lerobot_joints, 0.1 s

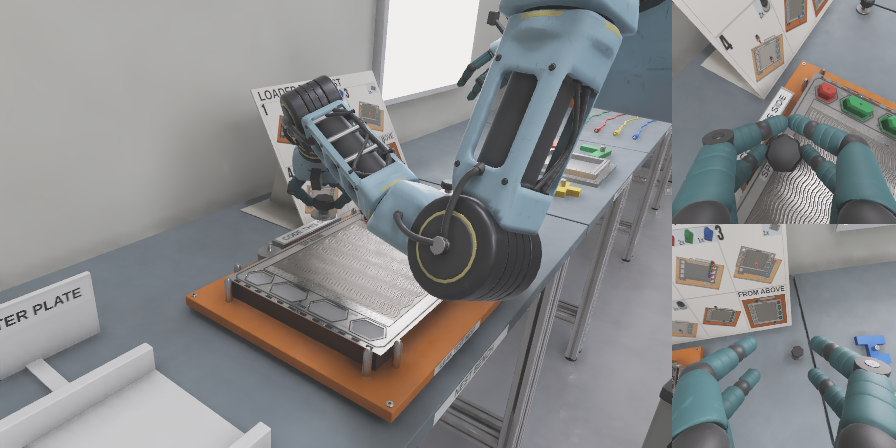R joints 23 53 -26 127 37 -79 129, 520 -238 273, 64 7 -76, 10 -99 0, 50, tips 19 -33 131, 19 33 131, -19 33 131, -19 -33 131. L joints -8 20 2 117 45 -75 53, 463 198 139, 46 -46 -76, -71 -71 0, 0, tips 19 11 126, 19 -4 124, -19 -24 131, -19 24 131. Torso joints 860. Base. Camera -183 688 449, 71 -57 -41, -61 -79 4
{"right_j1.pos": 22.6, "right_j2.pos": 53.0, "right_j3.pos": -25.7, "right_j4.pos": 126.6, "right_j5.pos": 36.9, "right_j6.pos": -79.3, "right_j7.pos": 128.9, "right_grip.pos": 45, "right_thumb_x.pos": 18.6, "right_thumb_y.pos": -33.1, "right_thumb_z.pos": 131.2, "right_index_x.pos": 18.6, "right_index_y.pos": 32.9, "right_index_z.pos": 131.4, "right_middle_x.pos": -18.6, "right_middle_y.pos": 32.9, "right_middle_z.pos": 130.9, "right_ring_x.pos": -18.6, "right_ring_y.pos": -33.0, "right_ring_z.pos": 130.9, "left_j1.pos": -7.6, "left_j2.pos": 19.5, "left_j3.pos": 1.7, "left_j4.pos": 116.6, "left_j5.pos": 44.8, "left_j6.pos": -75.1, "left_j7.pos": 53.2, "left_grip.pos": 0, "left_thumb_x.pos": 18.6, "left_thumb_y.pos": 10.6, "left_thumb_z.pos": 126.4, "left_index_x.pos": 18.6, "left_index_y.pos": -4.1, "left_index_z.pos": 124.0, "left_middle_x.pos": -18.6, "left_middle_y.pos": -23.7, "left_middle_z.pos": 131.1, "left_ring_x.pos": -18.6, "left_ring_y.pos": 24.1, "left_ring_z.pos": 131.1, "t1.pos": 860.2, "forward.pos": 0.0, "left.pos": 0.0, "turn_left.pos": 0.0}

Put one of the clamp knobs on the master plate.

{"right_j1.pos": 22.7, "right_j2.pos": 52.9, "right_j3.pos": -25.8, "right_j4.pos": 126.6, "right_j5.pos": 36.8, "right_j6.pos": -79.4, "right_j7.pos": 128.9, "right_grip.pos": 45, "right_thumb_x.pos": 18.6, "right_thumb_y.pos": -32.8, "right_thumb_z.pos": 131.1, "right_index_x.pos": 18.6, "right_index_y.pos": 32.9, "right_index_z.pos": 131.3, "right_middle_x.pos": -18.6, "right_middle_y.pos": 32.6, "right_middle_z.pos": 130.9, "right_ring_x.pos": -18.6, "right_ring_y.pos": -32.9, "right_ring_z.pos": 130.9, "left_j1.pos": -7.4, "left_j2.pos": 24.3, "left_j3.pos": 9.4, "left_j4.pos": 111.4, "left_j5.pos": 53.7, "left_j6.pos": -76.1, "left_j7.pos": 46.3, "left_grip.pos": 0, "left_thumb_x.pos": 18.6, "left_thumb_y.pos": 9.9, "left_thumb_z.pos": 126.4, "left_index_x.pos": 18.6, "left_index_y.pos": -3.6, "left_index_z.pos": 123.6, "left_middle_x.pos": -18.6, "left_middle_y.pos": -0.6, "left_middle_z.pos": 122.5, "left_ring_x.pos": -18.6, "left_ring_y.pos": 0.9, "left_ring_z.pos": 122.6, "t1.pos": 860.2, "forward.pos": 0.2, "left.pos": -0.1, "turn_left.pos": 0.0}
